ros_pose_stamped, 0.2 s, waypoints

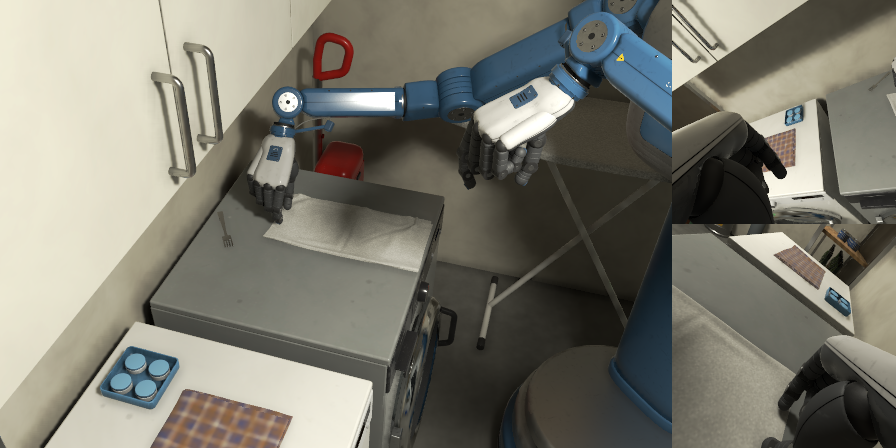R 752 -626 872, -1 0 -100, 71 71 0, 21, tips 22 37 176, 22 97 178, 9 62 105, -14 57 94, -30 55 85. L 599 -24 1317, 0 -1 -100, -94 35 0, 43, tips 21 -22 177, 21 -111 178, 8 -62 105, -14 -57 93, -30 -56 85. Camera 1300 740 2044, -35 -68 -64, -89 46 0
right_pose: {position: {x: 0.7519, y: -0.6259, z: 0.8718}, orientation: {x: -0.384, y: -0.924, z: -0.001, w: 0.004}}
right_gripper: {position: 0.0215}
right_thumb: {thumb_x: 0.0218, thumb_y: 0.0369, thumb_z: 0.1763}
right_index: {index_x: 0.0218, index_y: 0.0975, index_z: 0.1779}
right_middle: {middle_x: 0.0087, middle_y: 0.0618, middle_z: 0.1048}
right_ring: {ring_x: -0.0143, ring_y: 0.0569, ring_z: 0.0936}
right_little: {little_x: -0.0300, little_y: 0.0553, little_z: 0.0846}
left_pose: {position: {x: 0.5992, y: -0.0240, z: 1.3174}, orientation: {x: 0.572, y: -0.820, z: 0.003, w: 0.002}}
left_gripper: {position: 0.0435}
left_thumb: {thumb_x: 0.0211, thumb_y: -0.0216, thumb_z: 0.1766}
left_index: {index_x: 0.0210, index_y: -0.1109, index_z: 0.1780}
left_middle: {middle_x: 0.0084, middle_y: -0.0619, middle_z: 0.1051}
left_ring: {ring_x: -0.0143, ring_y: -0.0573, ring_z: 0.0935}
left_little: {little_x: -0.0302, little_y: -0.0555, little_z: 0.0848}

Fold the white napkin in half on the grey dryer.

right_pose: {position: {x: 0.7518, y: -0.6262, z: 0.8715}, orientation: {x: -0.383, y: -0.924, z: 0.000, w: 0.004}}
right_gripper: {position: 0.0088}
right_thumb: {thumb_x: 0.0218, thumb_y: 0.0461, thumb_z: 0.1742}
right_index: {index_x: 0.0224, index_y: 0.0877, index_z: 0.1758}
right_middle: {middle_x: 0.0087, middle_y: 0.0618, middle_z: 0.1008}
right_ring: {ring_x: -0.0142, ring_y: 0.0574, ring_z: 0.0900}
right_little: {little_x: -0.0295, little_y: 0.0558, little_z: 0.0811}
left_pose: {position: {x: 0.5993, y: -0.0239, z: 1.3173}, orientation: {x: 0.572, y: -0.820, z: 0.003, w: 0.003}}
left_thumb: {thumb_x: 0.0210, thumb_y: -0.0223, thumb_z: 0.1766}
left_index: {index_x: 0.0209, index_y: -0.1107, index_z: 0.1780}
left_middle: {middle_x: 0.0088, middle_y: -0.0615, middle_z: 0.1046}
left_ring: {ring_x: -0.0144, ring_y: -0.0578, ring_z: 0.0928}
left_little: {little_x: -0.0303, little_y: -0.0559, little_z: 0.0840}
